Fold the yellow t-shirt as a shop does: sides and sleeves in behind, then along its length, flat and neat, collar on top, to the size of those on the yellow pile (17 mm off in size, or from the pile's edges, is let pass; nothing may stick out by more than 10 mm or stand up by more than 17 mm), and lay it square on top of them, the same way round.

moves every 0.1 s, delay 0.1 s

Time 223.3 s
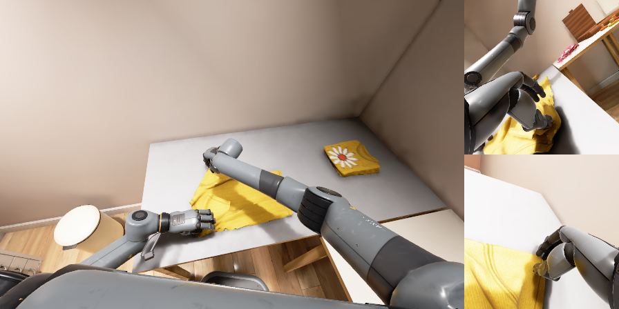C551 R475672369499600501427498569016t517530624i525563625m506563625r486563621e552600289 L475669297551586510416552483040t517482624i526425625m506425625r485425621e391600226

R502483499 L494484500500498502500
R503484499 L494487500499497502500
R505487498500501500500 L494490500499495502500
R510488497500502500500 L493492501499493503500t500499500i500501500m500501500r500501500
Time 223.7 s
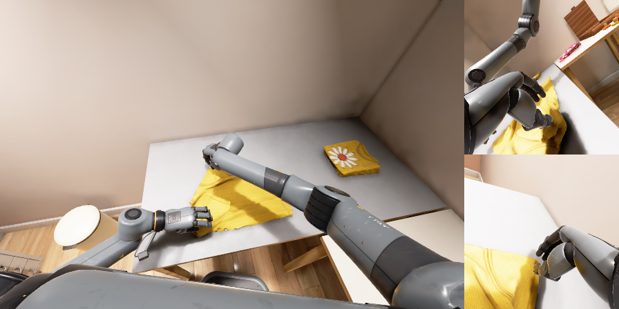C551 R476665369499600501427498569016t516530624i525563625m506563625r486563621e556600290 L473662297548587511415549480040t517481624i526425625m506425625r485425621e388595224

R516488496500502500500 L492492501498491504500
R521488495500503500500m500501500 L491492501497489505500t500498500r500502500
R526489494500504500500 L490494501497486506500t500494499i500502500m500502499r500501500
R530489494500505500500t500499500i500501500r500501500 L490494502497484507500t500499500i500499500m500501500r500502500
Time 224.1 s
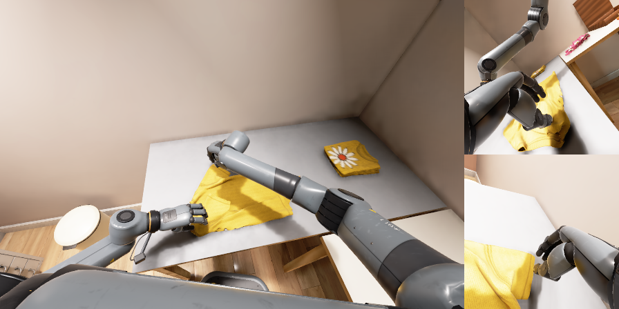C551 R482660367499600502430498571016t516530624i525563625m506563625r486563621e564601288 L469659297541590514416543467038t517480624i526426624m506426625r485426621e385589221

R534489493500505500500e532501489 L490494502496483507500t500496500i500502500m500502500r500501500
R536490491499505500500e533500488 L491495503496483507500t500501500i500501500m500501500r500501500
R538490492499506500500e532500485 L493496504496483507500t500498500r500501500
R539491491500506500500i500501500m500501500r500501500 L496496504496484506500t500494499i500503500m500502500r500502500
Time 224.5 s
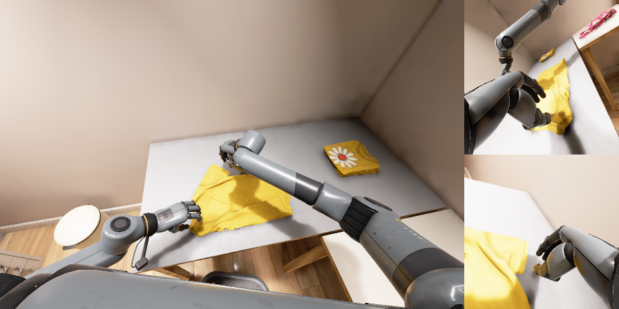C551 R496655364499600502436498576018t516530624i525564625m506564625r486564621e577602283 L464657299527595518423532445033t517477624i526428624m506428625r485427621e379579222

R539492491500507500500 L496496505496485506500t499500500i500499500m500500501
R538494491499507500500t500499500m500501500 L496496506496485506500t500496500i500502500m500501500
R536494491499506500500 L497497507496486505500t500503500m500501500
R533495491500505500500i500501500m500501500r500501500 L500498507495486504500t500501500i500499500r500501500
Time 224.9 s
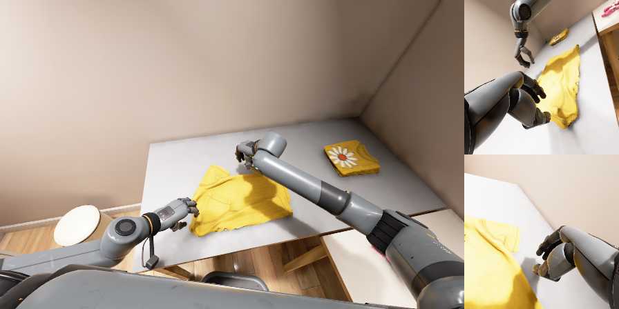C551 R513651361499600502444498583019t516529624i525565625m506565625r486565621e590602275 L462655301515597516436522427030t516475623i526428625m506428625r485429621e373566240

R530497491500506499500 L503497507494486504500i500501500m500502500
R527499491499506499500t501499500 L505497508494487504500i500501500m500501500r500501500e503510517
R525500492499505500500 L507497509494487504500t501495499i500503499r500501500
R523500493500504500500m500501500 L508498510493487503500t500499500i500502500m500501500r500501500
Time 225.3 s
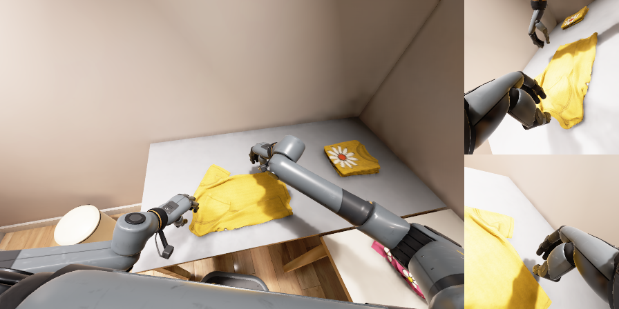C551 R526650357499600502451498587021t516528624i525566625m506565625r486566621e598601267 L462654304507599510452512413029t517476623i526430624m506430625r485430621e374568247

R522500492500504500500 L508498510493488503500t500497500
R522501491500505500500i500501500r500501500 L509497510495488503500t500502501i500499501m500501500r500501500
R521501492500505500500 L509498510496489502500t500499500i500500501m500501500
R520501492500505500500t500499500 L509498510496490502500t500501500i500501500
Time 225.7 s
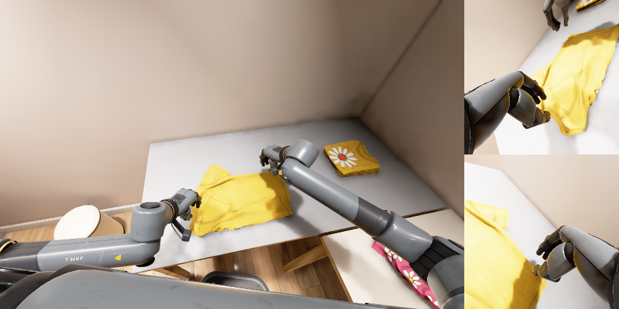C551 R536650354499600502457498590022t517528624i525566625m506566625r486566621e604600260 L465653308501600501469502405025t517473623i526431625m506431625r485431621e377577253

R520502492500505499500e511494487 L509499510497492502500t500501500
R520503492500504500500m500501500 L510499510499494501500
R520503492500504500500 L510500510500495501500
R519503492499505500500t500499500i500501500 L510500509500495501500
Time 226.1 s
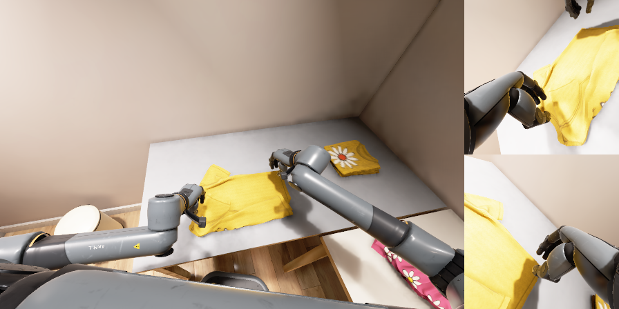C551 R545651350499600502463497593023t517527624i525567625m506567625r486567621e608599254 L469652312500600497481497402026t517474623i525432625m506432625r486432621e382586257

R517503492500505500500 L510499509500495501500
R517505491500504500500 L511499509500496501500
R517506491500504500500 L512499509501496500500
R517506492500505500500r500501500 L513500509501497500500
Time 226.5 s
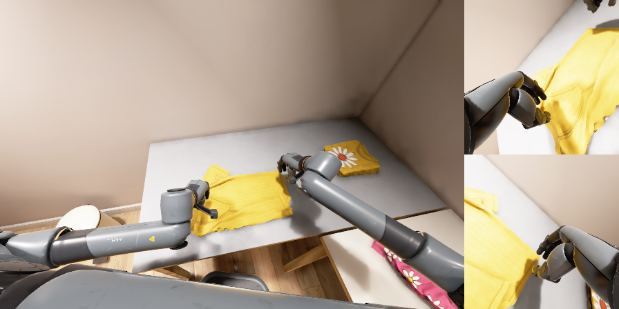C551 R553652346499600502470498595025t517526624i525567625m506567625r486567621e611597248 L474652317499600497488496401026t517474623i525432625m506432625r486432621e387593261

R515507492500505500500 L513500509501497500500
R514507492500505499500t500499500m500501500r500501500 L514500509501497499500
R514508491500504499500 L514500509502498499500
R512508492500503500500 L512500508502499499500
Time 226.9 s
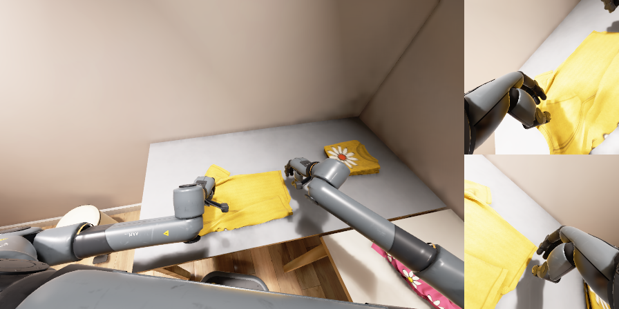C551 R560655343500600502477498597025t517526624i525567625m506567625r486568621e613597242 L479652321499600498493498400026t517474623i525432625m506432625r486432621e393599265

R507505496500502500500
L502500501
R499500500
hold
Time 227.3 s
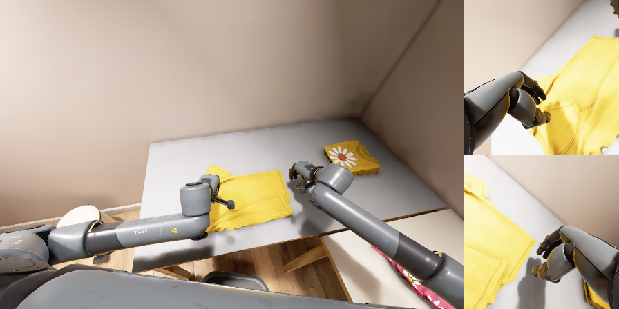C551 R563657341500600502480498598026t517525624i525567625m506568625r486568621e613597239 L482652323500600500494500400026t517474623i525432625m506432625r486432621e395601267

hold
hold
R500499499 L500499499
hold
hold
